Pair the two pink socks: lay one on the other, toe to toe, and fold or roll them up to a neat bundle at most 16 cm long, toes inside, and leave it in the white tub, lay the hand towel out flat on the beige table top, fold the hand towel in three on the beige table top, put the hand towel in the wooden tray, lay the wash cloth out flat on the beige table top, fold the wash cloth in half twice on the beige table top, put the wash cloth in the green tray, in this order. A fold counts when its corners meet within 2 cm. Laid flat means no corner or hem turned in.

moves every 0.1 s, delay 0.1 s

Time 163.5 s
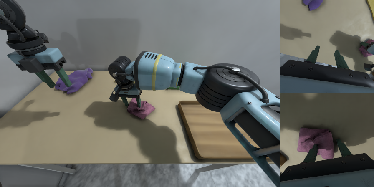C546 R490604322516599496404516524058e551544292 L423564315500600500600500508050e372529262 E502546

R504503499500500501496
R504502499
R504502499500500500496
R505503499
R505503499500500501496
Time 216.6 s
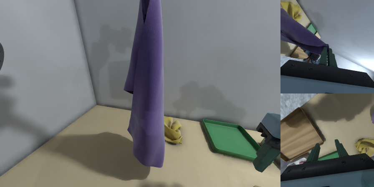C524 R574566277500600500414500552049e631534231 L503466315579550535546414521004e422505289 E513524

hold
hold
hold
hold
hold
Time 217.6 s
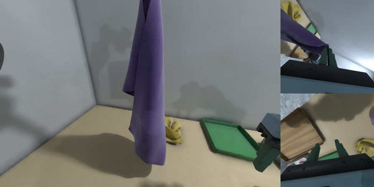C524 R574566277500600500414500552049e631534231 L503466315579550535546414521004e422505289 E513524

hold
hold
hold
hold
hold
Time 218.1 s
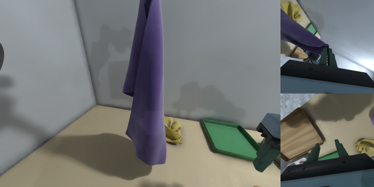C524 R574566277500600500414500552049e631534231 L503466315579550535546414521004e422505289 E513524

hold
hold
hold
hold
hold
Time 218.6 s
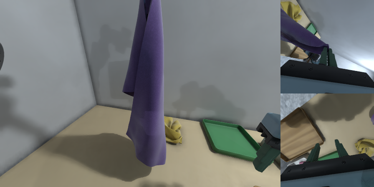C524 R574566277500600500414500552049e631534231 L503466315579550535546414521004e422505289 E513524

hold
hold
hold
hold
hold
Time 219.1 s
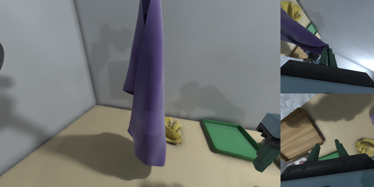C524 R574566277500600500414500552049e631534231 L503466315579550535546414521004e422505289 E513524

hold
hold
hold
hold
hold
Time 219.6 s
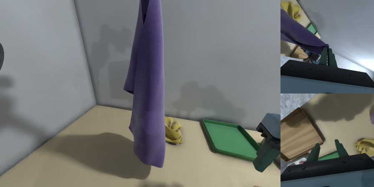C524 R574566277500600500414500552049e631534231 L503466315579550535546414521004e422505289 E513524

hold
hold
hold
hold
hold
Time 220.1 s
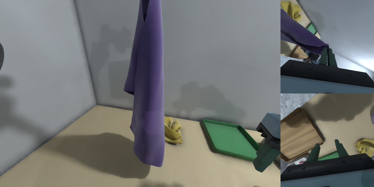C524 R574566277500600500414500552049e631534231 L503466315579550535546414521004e422505289 E513524

hold
hold
hold
hold
hold
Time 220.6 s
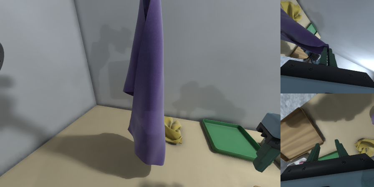C524 R574566277500600500414500552049e631534231 L503466315579550535546414521004e422505289 E513524

hold
hold
hold
hold
hold
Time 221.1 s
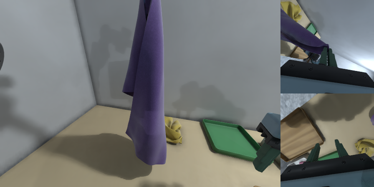C524 R574566277500600500414500552049e631534231 L503466315579550535546414521004e422505289 E513524

hold
hold
hold
hold
hold
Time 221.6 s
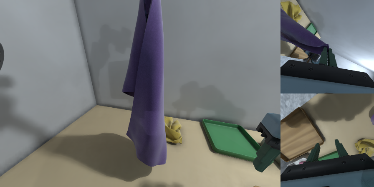C524 R574566277500600500414500552049e631534231 L503466315579550535546414521004e422505289 E513524

hold
hold
hold
hold
hold
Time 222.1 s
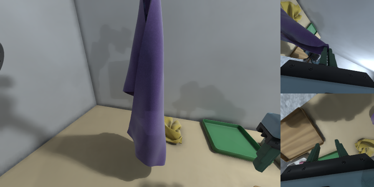C524 R574566277500600500414500552049e631534231 L503466315579550535546414521004e422505289 E513524

hold
hold
hold
hold
hold
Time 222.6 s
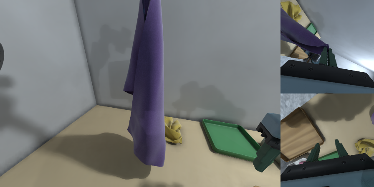C524 R574566277500600500414500552049e631534231 L503466315579550535546414521004e422505289 E513524

hold
hold
hold
hold
hold
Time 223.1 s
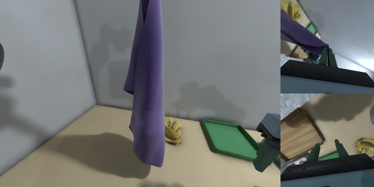C524 R574566277500600500414500552049e631534231 L503466315579550535546414521004e422505289 E513524

hold
hold
L500500500
R500501500
Re500495499 L500501500e497500502
Re500493498 Le496499503
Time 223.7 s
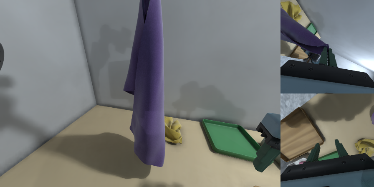C524 R574566277500600500414500552049e631534231 L504466315579550535546414521004e422505289 E513524

Re500493498 Le495498503
Re501494499 Le494497503
R500501500e501492499 Le493496503
Re501490498 Le492496503
Re501489498 L500501501e492496503
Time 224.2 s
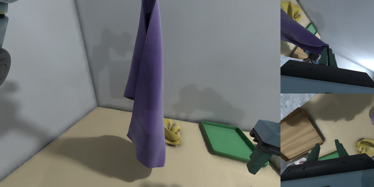C524 R574573279500600500414500552049e632536231 L504473317579550535546414521004e418510292 E513524

R500500500500500500500e501489498 Le491495503
Re501488498 Le490494503
R500501500e501487498 Le490494503
Re500487497 Le491494502
Re500487498 Le491494501
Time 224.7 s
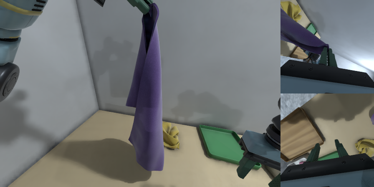C524 R575585282500600500414500551049e633540232 L505484320579550535546414521004e414518296 E513524

Re500487498 L500501500e491494501
Re500486498 Le490492500
Re499485498 Le490492499
Re499485498 Le491492499
R500500500e499486498 L500500500e492492498
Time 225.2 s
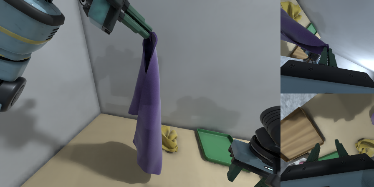C524 R575596285500600500414500552049e633545235 L505495323579550535546414521004e411525300 E513524

Re498486498 Le492492497
Re498488499 Le493493498
R500498500e498489499 L500498500e494493497
Re498491499 Le495494497
L499500500
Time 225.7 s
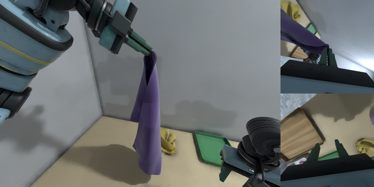C524 R576606290500600500414500551049e634548238 L506505327579550535546413520004e407531302 E513524

R500497501e499493499 Le498495498
hold
hold
hold
R500499500
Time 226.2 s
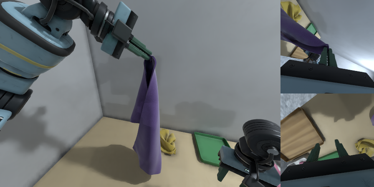C524 R577609291500600500414500552049e634549239 L506508329579550535546414521004e407533303 E513524

hold
hold
hold
hold
hold
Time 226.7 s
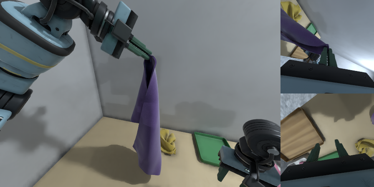C524 R577609291500600500414500552049e634549239 L506508329579550535546414521004e407533303 E513524

hold
hold
hold
hold
hold
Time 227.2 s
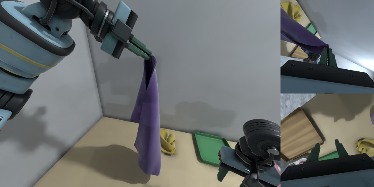C524 R577608291500600500414500552049e634549239 L506508329579550535546414521004e407533303 E513524

B498499501
B489494503
B477485507
L502498494501500500500 B465477510
B458472512
B457471512
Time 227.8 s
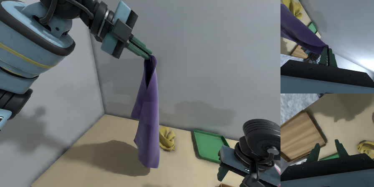C524 R577608291500600499414500552049e634549238 L507508329579550535546414521004e407533302 E513524

B462474511
B472481508
B485490504
hold
hold
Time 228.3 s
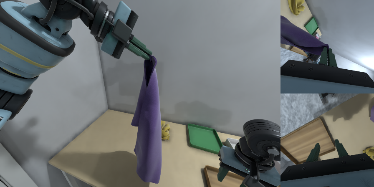C524 R576608291499600500414499552049e633549240 L507508329579550536546414520004e406533304 E513524

L498501504
hold
hold
hold
hold
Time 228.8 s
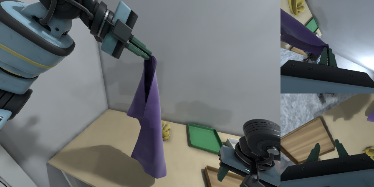C524 R577608291500600500414500552049e633549239 L506508329579550535546414520004e407533303 E513524

hold
hold
hold
hold
R499500501500501501500 L500500500499500500500
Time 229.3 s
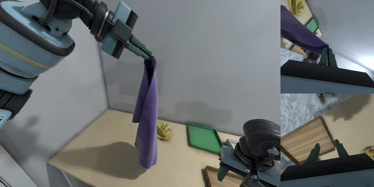C524 R577608291500600500414500552049e634549239 L506508329579550536546414520004e407533303 E513524

R499500502500502502500 L500500501498499499500
R498501502500502502500 L500499500498498499500
R497501501499503503500 L500500500498498500500
R497501501499503504500 L500500501497497500500
R496502503500504505500 L500500502496496499500
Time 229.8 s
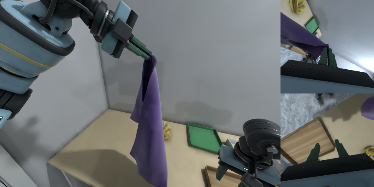C524 R576609292495600499417497555049e634550239 L506508329578551536545414525004e407532303 E513524

R496502504500505505500 L500500501496496499500
R496502504499506506500 L499500501495495499500
R495502504499507507500 L499500502494495499500
R494502505499508508500 L500500502493494499500
R493502506499508509500 L500500502493493498500
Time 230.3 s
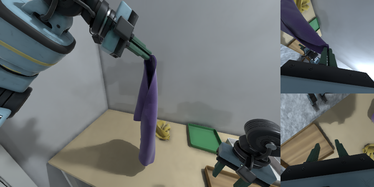C524 R573610294486599499423489563049e634552238 L506508330576553537541416535004e408531303 E513524

R492502506499508510500 L500500502493492498500
R491502506499509510500 L500500502492492498500
R491501507499510510500 L501500501491491498500
R491501507499510510503 L501500502490490498500
R491502506499510511500 L500500502490490498500
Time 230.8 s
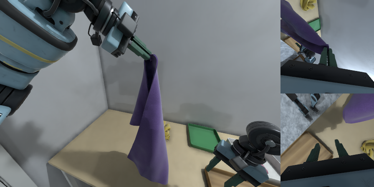C524 R568611297466594501439477576049e635556236 L507508331572557541530422555004e410528303 E513524

R492501507499510511500 L500501503490489498500
R492501507498510511500 L500500503490488497500
R492502508499509510500 L500500503490488497500
R493503507499509510500 L500501503490488497500
R493501507499510511500 L500502503490489497500
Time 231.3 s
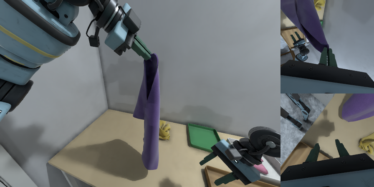C524 R564612301450587506458470586052e636559235 L506509332566561544515433572004e412525302 E513524

R493502508499510511500e502504496 L500501502490488497500
R492502509499510510500 L500500503490488496500
R492501508499510510500 L500500503490488496500
R492500508499510511500 L500500503490488497500
R493502507499510511500 L500501503491488497500
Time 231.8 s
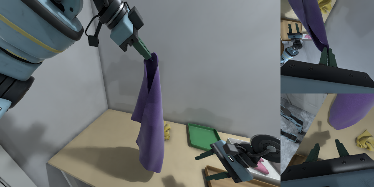C524 R560612305436575515481466592052e637561232 L506508334560566545493448585004e415522301 E513524

R493502507499510510503 L500501503491487496500
R493501508499510510500 L500500503491487496500e504492497
R493500508498509511500 L500500503491487496500
R494501508499509511500 L501500502491487496500
R494502508499510510500 L501501502491487497500
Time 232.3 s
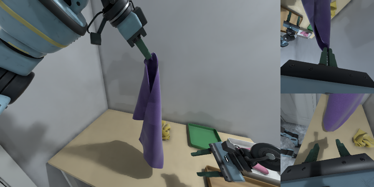C524 R556612309426562526506468594055e637566230 L506509335554570547469465588004e418519301 E513524

R493502508499510510500 L501500502491487496500
R493501508499510510500 L500500502492487496500
R493501508499510511500 L499500503492487496500
R493501508499510511500 L500500503492487496500
R494502508499510510500 L500501503492486496500
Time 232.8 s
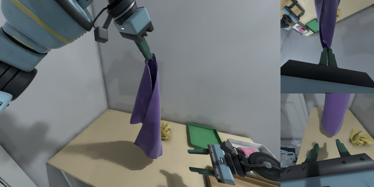C524 R552613314421546540531474591055e637572229 L507509337547575548443484581004e422516300 E513524

R494501508499510510500 L500501503492486496500
R495501508499510511500 L499501503492487496500
R495502508499509511503 L499501503492486496500
R495501507499509509500 L501501503493486496500
R495500507499509508500 L501500503493486496500
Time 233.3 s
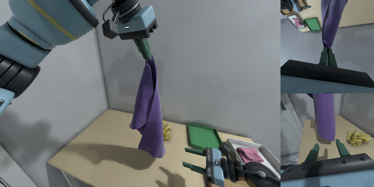C524 R549614318421533552550484585056e636578228 L506510338540578547425499566004e425514299 E513524

R495501506499508508500 L500500503493486496500
R496501505499507508500 L500500502493486496500
R497500505499506507500 L500500503493486496500
R497500505499505506500 L499500503493486496500
R497501504500504505500 L499501503494485496500
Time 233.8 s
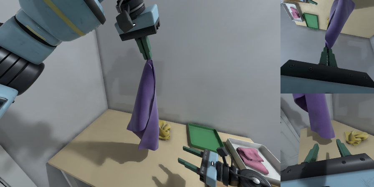C524 R547614322426522563564495577058e634585228 L506510340533582546410514541004e429512298 E513524

R498500503500504504500 L500501503494485496500
R499500503500504503500 L500500503493485495500
R499500503500503503500 L501500503494485495500
L501501503494486496500
R500500501500501501500 L500501503494486496500
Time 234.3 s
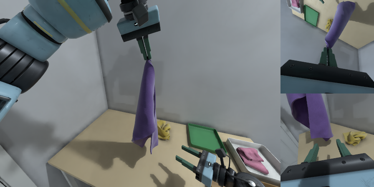C524 R546614323429518568569499572058e632589227 L507511342528585544404525512004e434510298 E513524

L499501502495486497500
L499501502495486497500
L500500503495487497500
L500500503496488497500
L501500503496489497500
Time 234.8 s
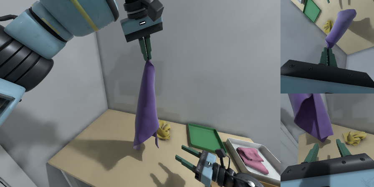C524 R546615324429517569570500572058e632589227 L506511343522588542406531484004e438509297 E513524

L500500502496490497500
L500500502497491498500
L500500501498492498500
L500500500498493498500
L499500500498493498500
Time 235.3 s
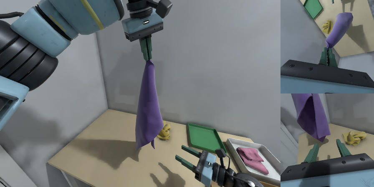C524 R546615324429517569570500572058e632589227 L507511344519589540412534466004e440508296 E513524

L499500501498494498500
L500500501498495499500
L500501501498496499500
hold
L500500500500498500500
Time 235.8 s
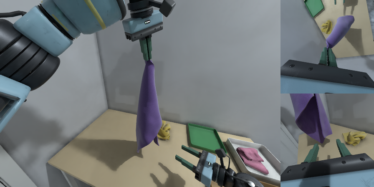C524 R546614324429517569570500572058e632589227 L506511344518590539417535457004e441508296 E513524

hold
hold
hold
L500500500
hold
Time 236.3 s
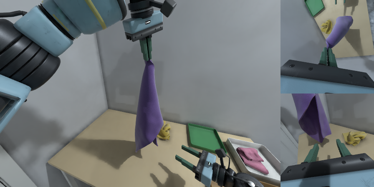C524 R546614324429517569570500572058e632589227 L506511345517590539417535456004e441508296 E513524

L501501500
hold
hold
hold
E499503
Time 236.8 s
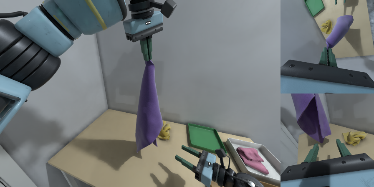C524 R546615324429517569570500572058e632589227 L507512345517590539417535456004e442508296 E513524

E492522
E482551
E472580
E467593
E470585
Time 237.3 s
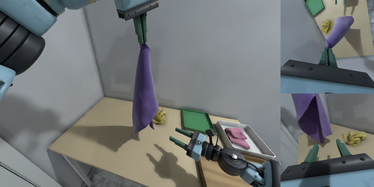C537 R538609327424517563563500577058e632584238 L497506345514590540421535449004e436503291 E508537

E480557
hold
hold
hold
hold
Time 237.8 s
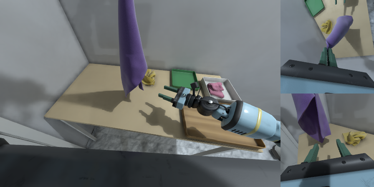C551 R529603332419517556556500583058e630578252 L487501346510590541426535442004e431497287 E503551

hold
hold
R498500499499501500500
R496501499499502499500
R492501500499503499500
R489502500499505499497
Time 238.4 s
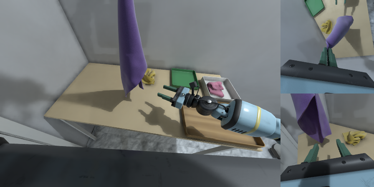C552 R527603332420518557558500581058e630576253 L486501346510590541426535442004e431497287 E503552

R487503500498507498500
R485503501498508497500
R482504502498507497500
R480506503498507497495
R478506505498506498500
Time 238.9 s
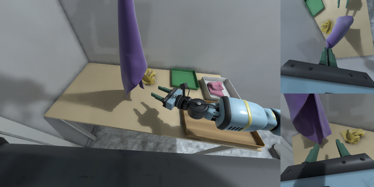C552 R518606333430524567569500572050e624568267 L486501346510590541426535442004e431497287 E503552

R477507507498505498497
R476507509
R477507511500501500496
R479507515
R482507517
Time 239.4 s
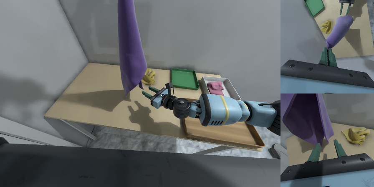C552 R505609339433526570572500569043e612571277 L486501346510590541426535442004e431497287 E503552

R485505517
R489503515500500500497
R493502510500500500507
R496502506
hold
